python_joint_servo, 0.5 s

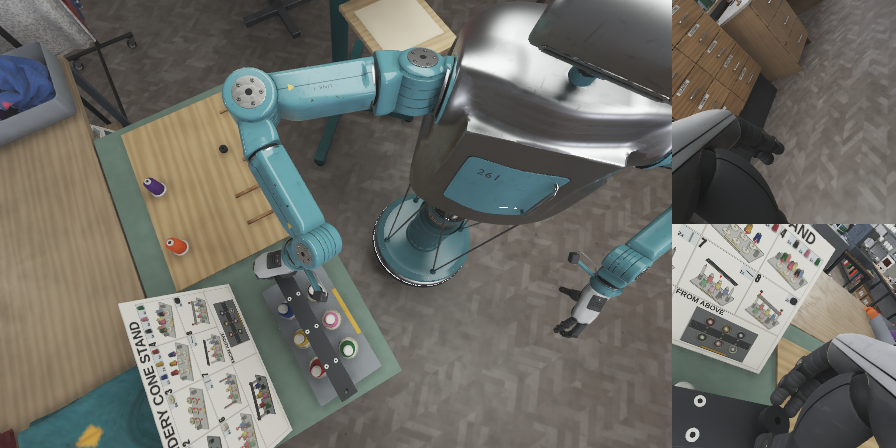R joints 107 68 -116 116 56 -95 122, 437 -429 189, 0 0 -100, 31 -95 0, 27, tips 14 26 124, 21 68 125, 3 68 125. L joints -31 52 -9 127 6 -48 48, 294 325 -15, 0 0 -100, -100 0 0, 96, tips 15 12 123, 21 -106 124, 4 -106 125. Torso joints 360. Base. Camera 506 -249 928, -29 -11 -95, -28 96 -3
right.servo_j([1.875, 1.191, -2.024, 2.026, 0.973, -1.649, 2.126])
right.gripper.move(0.027)
right.move_thumb(0.014, 0.026, 0.124)
right.move_index(0.021, 0.068, 0.125)
right.move_middle(0.003, 0.068, 0.125)
left.servo_j([-0.544, 0.912, -0.150, 2.219, 0.113, -0.829, 0.841])
left.gripper.move(0.096)
left.move_thumb(0.015, 0.012, 0.123)
left.move_index(0.021, -0.106, 0.124)
left.move_middle(0.004, -0.106, 0.125)
torso.move(0.360)
base.move(0.000, 0.000, 0.000)

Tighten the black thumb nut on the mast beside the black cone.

right.servo_j([1.881, 1.555, -1.991, 2.100, 0.952, -0.969, 0.950])
right.gripper.move(0.030)
right.move_thumb(0.015, 0.024, 0.124)
right.move_index(0.021, 0.069, 0.126)
right.move_middle(0.003, 0.069, 0.125)
left.servo_j([-0.543, 0.912, -0.150, 2.219, 0.114, -0.831, 0.841])
